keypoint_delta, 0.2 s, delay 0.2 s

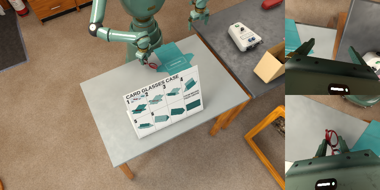R -55 1141 867, 0 100 0, 53 0 85, 37. L 314 1098 1116, 4 100 -8, 93 0 37, 110. Base. Camera 1201, -5 88 47, 100 6 0

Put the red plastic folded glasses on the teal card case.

R543505499514500497486500501 L500500500 B500500500
